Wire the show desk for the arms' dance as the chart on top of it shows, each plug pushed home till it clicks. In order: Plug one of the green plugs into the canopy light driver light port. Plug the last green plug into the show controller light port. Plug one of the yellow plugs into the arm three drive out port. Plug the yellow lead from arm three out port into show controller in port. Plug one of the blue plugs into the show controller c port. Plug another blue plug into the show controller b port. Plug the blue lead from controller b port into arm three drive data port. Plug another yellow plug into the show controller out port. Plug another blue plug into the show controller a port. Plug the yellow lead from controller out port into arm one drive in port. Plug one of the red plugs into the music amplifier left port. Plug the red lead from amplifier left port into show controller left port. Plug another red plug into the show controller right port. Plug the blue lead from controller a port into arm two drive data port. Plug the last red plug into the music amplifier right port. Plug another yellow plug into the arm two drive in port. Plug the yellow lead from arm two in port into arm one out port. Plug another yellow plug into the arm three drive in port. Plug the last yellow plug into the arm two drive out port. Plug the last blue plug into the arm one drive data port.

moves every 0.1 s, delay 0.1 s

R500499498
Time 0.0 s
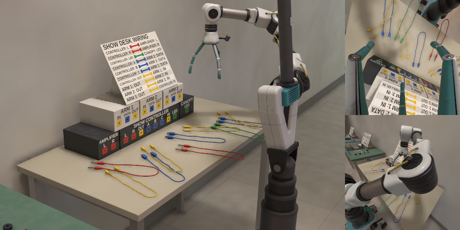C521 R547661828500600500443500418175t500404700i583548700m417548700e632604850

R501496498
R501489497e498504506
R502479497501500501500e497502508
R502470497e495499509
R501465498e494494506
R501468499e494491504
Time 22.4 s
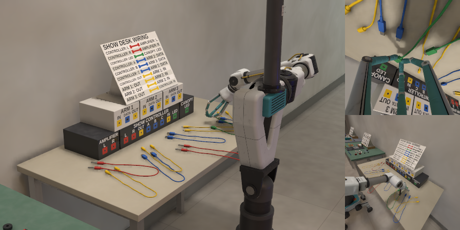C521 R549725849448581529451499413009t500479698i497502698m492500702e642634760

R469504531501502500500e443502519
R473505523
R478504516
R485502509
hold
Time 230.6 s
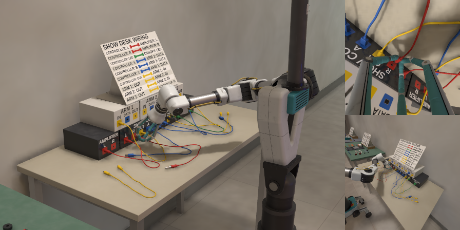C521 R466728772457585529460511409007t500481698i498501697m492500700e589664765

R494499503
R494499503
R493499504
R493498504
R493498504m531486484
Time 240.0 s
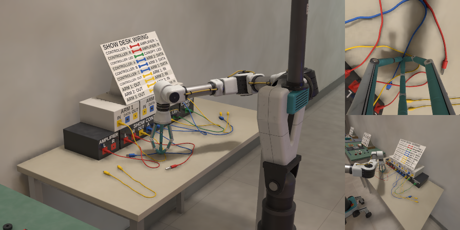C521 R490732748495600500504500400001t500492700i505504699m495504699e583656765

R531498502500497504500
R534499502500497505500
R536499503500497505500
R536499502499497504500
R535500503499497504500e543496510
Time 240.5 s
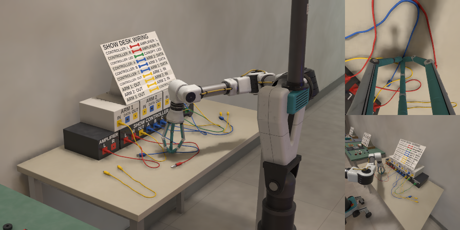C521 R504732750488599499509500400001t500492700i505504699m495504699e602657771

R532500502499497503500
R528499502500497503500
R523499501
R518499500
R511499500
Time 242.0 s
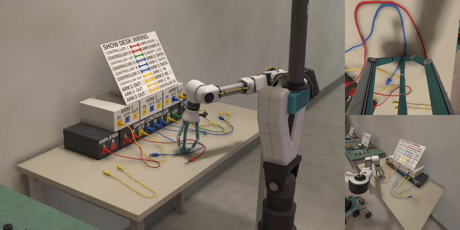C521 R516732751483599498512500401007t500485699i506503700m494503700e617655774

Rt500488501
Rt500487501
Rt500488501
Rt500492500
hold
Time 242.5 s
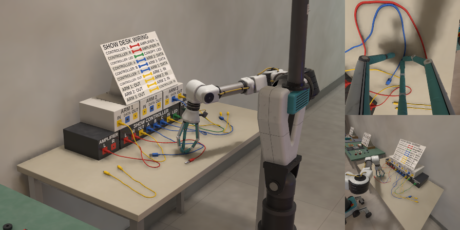C521 R516732751483599498512500401020t500465700i506503700m494503700e617655774

hold
hold
R500491498
R499483497
R490476494500500503500
R481474491499500506500
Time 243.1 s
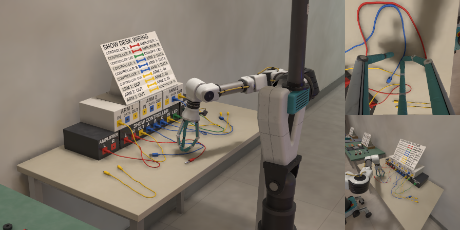C521 R515729751483598498512500401020t500464700i506503700m494503700e617655774

R472475490499500512500
R468477490498500518500
R468481490498500522500
R468483491497499523500
R468485491498499522500
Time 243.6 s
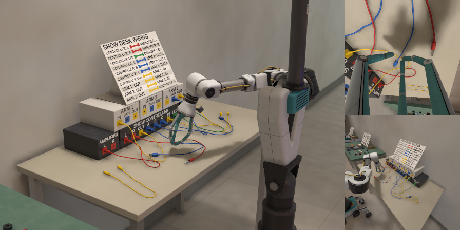C521 R503720747463593496512500401020t500464700i506503700m494503700e617654774

R468486491498499520500
R471487491498500516500
R476489493499500511500
R485493495
hold
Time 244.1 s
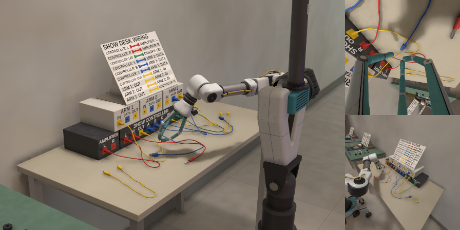C521 R489714744443582493513500401020t500464700i506503700m494503700e618659773

R498498498
hold
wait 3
R505504499
R509509500
R514515501
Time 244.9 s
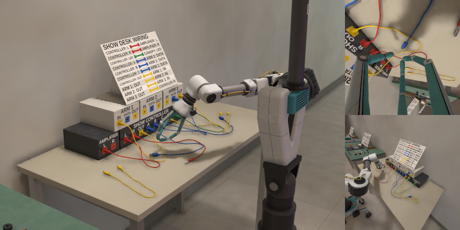C521 R489714744442581493513500401020t500464700i506503700m494503700e618659773

R515518501
R512521501500500501500
R507524499
R497523497
R489522495499500500500e491509497
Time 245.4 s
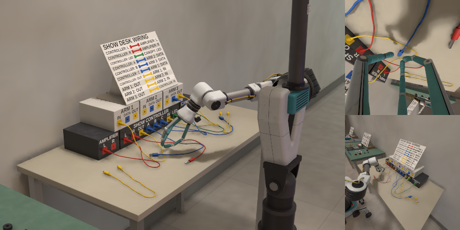C521 R493724744442581493513500401020t500464700i506503700m494503700e624663772

R483520494
R482520494
R484518494
R487516496
R491513498
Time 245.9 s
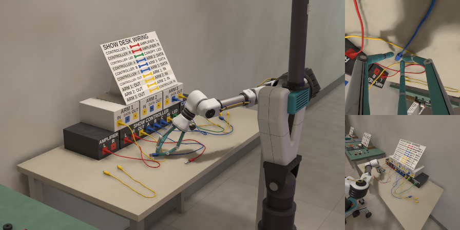C521 R486732742442581492513499401020t500464700i506503700m494503700e617667770

R495510499
R498506499
hold
Ri504501502
Ri507501503
Ri509502503
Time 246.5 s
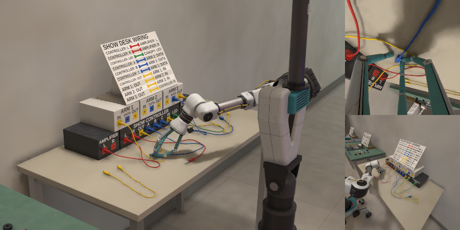C521 R485734743441581492513500401019t500464699i503503699m493503700e616668770

Ri511502504
Rt500505500i499499501m505498499
hold
Rt500505500
Rt500505500
Rt500505500
Rt500505500
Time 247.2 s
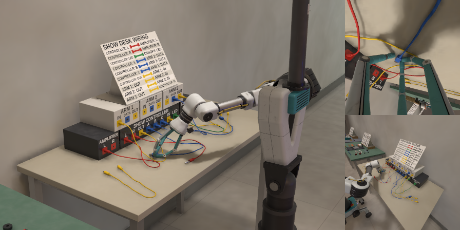C521 R485734743441581492513500401014t500471700i502502699m493502701e616668770

Rt500505500
Rt500505500
Rt500505500
Rt500501500i500499500
Rt500512496i487491493m518491492
Rt500523492i474484485m531484483
Rt500530489i465479478m539479476
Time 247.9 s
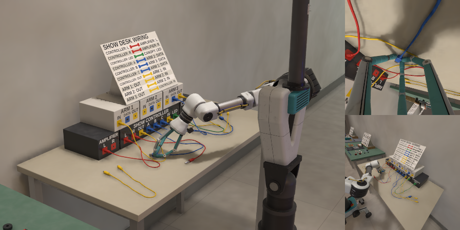C521 R485734743441581492513500401008t500477699i502501699m494501700e616669770

hold
R502499498
R503494497t500527490
R505485498
R508475499500502500500t500524492i470481482m535482480
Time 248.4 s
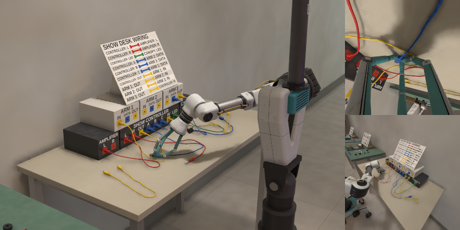C521 R485734743442581492513500401006t500479698i501502698m494501700e616668770

R512465501500505500500t500518495i476485487m529485485
R516459504500508500500
R516456513500511500500
R515457525500514500500
R511462538500517500500
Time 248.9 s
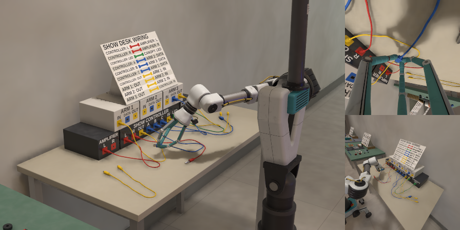C521 R490720746441581498503499400007t500478698i501502698m494501700e622662772

R508470548500519500500
R504477554500520500500
R502481557500521500500
R501482558501521500500
R501482558501521500500
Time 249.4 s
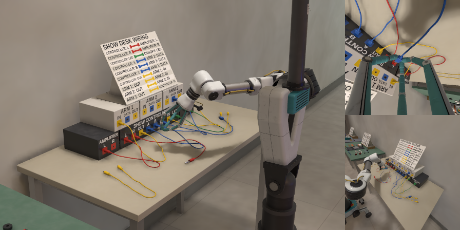C521 R493709767442581513476499403007t500478698i501502698m494501700e624657774

R500482556501519500500e497490503
R500483553501517501500
R498487547500514500500
R495490541501511500500
R491494531500508500500
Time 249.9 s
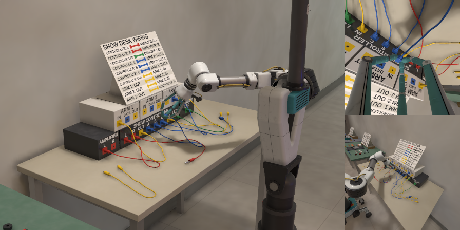C521 R493703791447580527454499411007t500478698i501502698m494501700e621654775

R488498521
R489500512
R493500505501501500500
hold
hold
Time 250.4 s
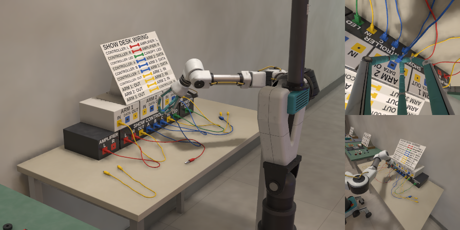C521 R489702799449581530449499414007t500478698i501502698m494501700e617655774

hold
hold
hold
hold
hold
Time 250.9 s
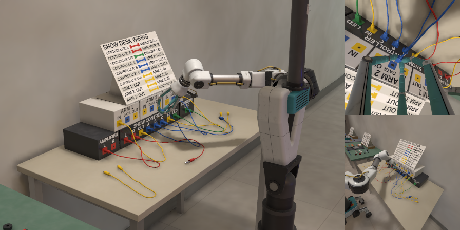C521 R489702799449580530449500414007t500478698i501502698m494501700e617655774

R497498500
R494498503
R491498505500499500500
R489498507
R489498507500498500500
R489497506
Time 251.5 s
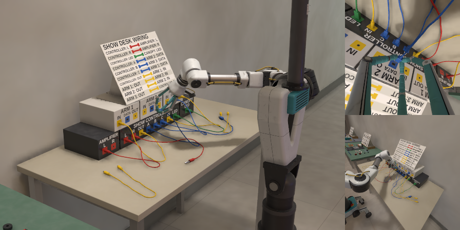C521 R485702801449581529449499414007t500478698i501502698m494501700e613655774

R491498505
R493498504
R495499503
R495498502500500500500
R495498502
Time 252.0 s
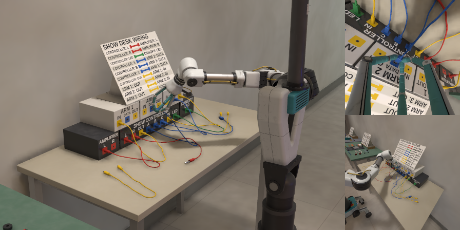C521 R482702803448581529450499413007t500478698i501502698m494501700e610655774

R495498502
R495498502
R495498502t500520493i474484485m530485483
R494498502t500523492i471482483m534483481
R494498503t500526491i467480480m537481478
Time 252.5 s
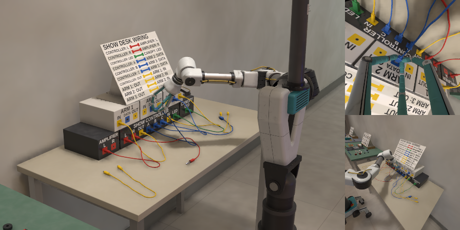C521 R480702805449581529450499413007t500479698i501502698m494501700e608655773

R494499503t500527490i466479478m538480476
R493498503m538480477
R492498503
R491498504
R491498505
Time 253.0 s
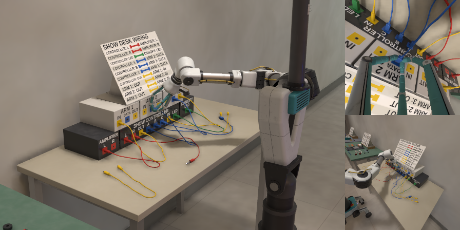C521 R480702805449581529450499413006t500479697i502502698m495502700e607655773

R490498505t500526491
R491497504
R490498505
hold
R491498504
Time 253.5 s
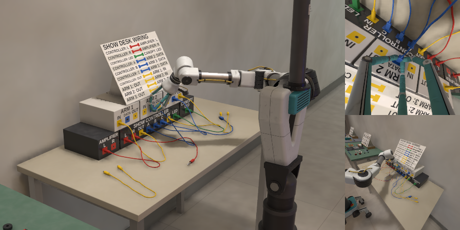C521 R478702806449581529450499414006t500480697i503502699m497502699e604655773

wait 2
R494498501
R497498499
R499498498
R501498496
R501498497
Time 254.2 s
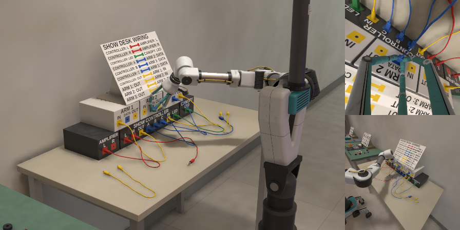C521 R478702806449581529450499414006t500479697i503502699m497502699e606655773

hold
R500498497i464479478
hold
hold
Rt500496499i496497498m504498498
Rt500489500i503501501m498502500
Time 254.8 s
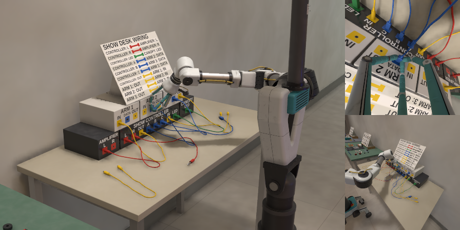C521 R479702806449581529450499413006t500479697i503502698m496501699e606655773

Rt500489500
Rt500487501
Rt500494501
Rt500499501
Rt500502501
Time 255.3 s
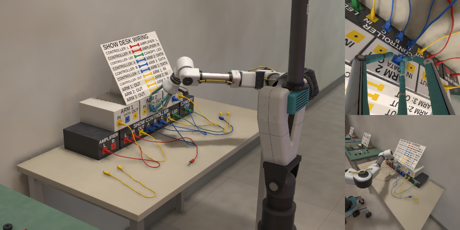C521 R478702806448581529450499413021t500463698i506503699m494503699e606655773

hold
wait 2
R505493495
R510488489
R518482481500496500500
R524481472501492499500
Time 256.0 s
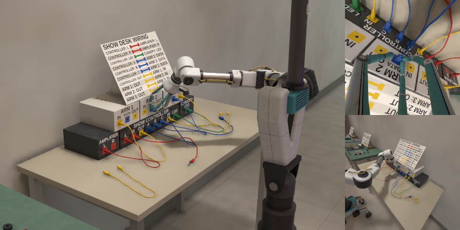C521 R480700804448581529450499413020t500464699i506503700m494503699e609654774

R528487465501486499500
R530494459502481499500e540491504
R529500458502477499500
R528504459502475499500
R525506461501475499500
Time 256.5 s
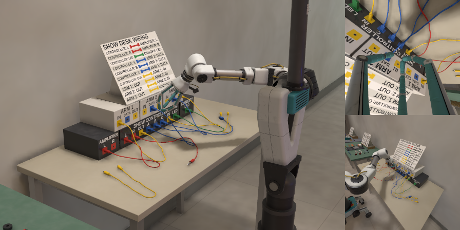C521 R491697789444580519471502404020t500464699i506503700m494504699e625651775

R523507463501475498500
R522507465502475498500
R521508467502475499500
R520510468502475499500
R520511469502475499500
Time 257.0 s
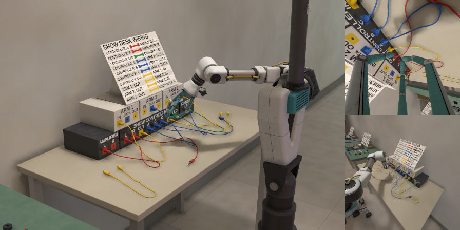C521 R501700774442581501506505400020t500464699i506503700m494504699e635649775

R518512469502475499500
R519512470502476499500
R518513469502476499500
R518513470502476498500
R518515469502475498500
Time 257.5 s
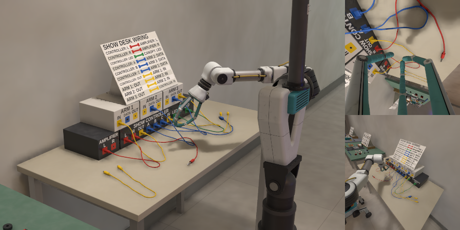C521 R509706761445582484539508408020t500464699i506503700m494504699e641648774

R518516469502475498500
R518518468502475499500
R519519468502475499500
R519522467502475499500e500501500
R520523465502476499500
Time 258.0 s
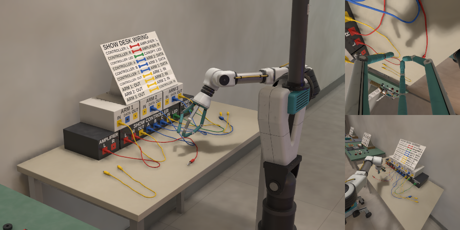C521 R517714748455584469569510428020t500464699i506503700m494504699e641649774

R520524464502477499500
R519523465502480499500
R517520470501485499500
R513515476501490499500
R508509485
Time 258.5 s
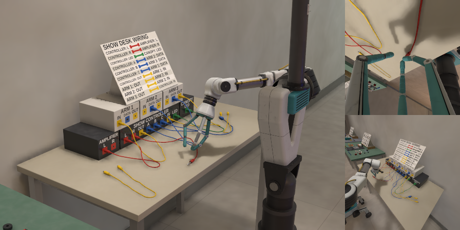C521 R526723734466585460586511451020t500464699i506503700m494504699e641651774

R504504492
hold
hold
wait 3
R501504498
R501510497
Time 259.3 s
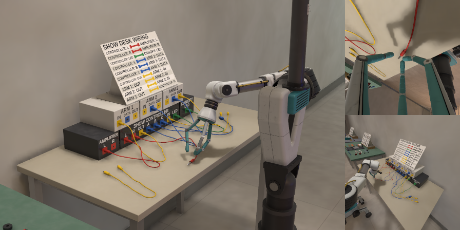C521 R527725732468585459588511453020t500464699i506503700m494504699e640652774

R501516496500501500500
R501518496
R501518497500502500500
R501517498
R500514498
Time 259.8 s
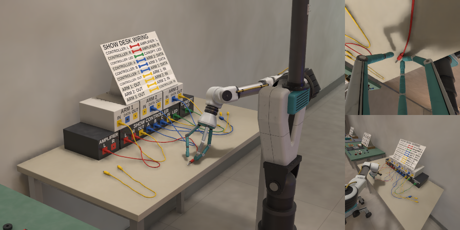C521 R528733731468585459587510452020t500464699i506503700m494504699e640654773

R500510498
R501506498
Ri504502503
Ri508504505
Ri511506505
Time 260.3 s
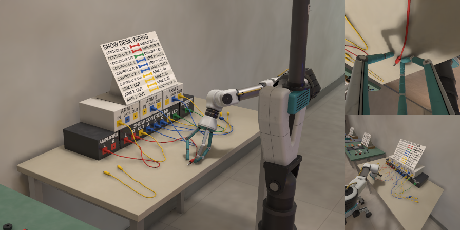C521 R528735731467585460587511452018t500464699i501501697m491504700e640655773

Ri515508505
Ri517509505
R500501497i517508505
R501498498i518508505
R500497498500499500500
